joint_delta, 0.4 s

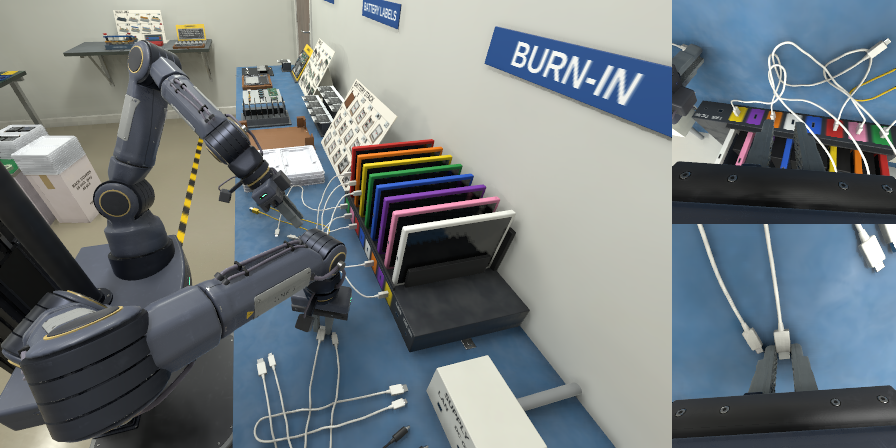R joints 32 43 52 92 -56 74 -28, 502 -222 13, 0 0 -100, -90 43 0, 15. L joints -4 26 42 105 -62 46 67, 487 -14 150, 54 -24 -81, 17 97 -17, 22. Torso joints 400. Base. Camera 432 -585 607, 20 74 -64, 97 -24 1

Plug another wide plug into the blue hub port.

R497491501499506505506497 B500500500
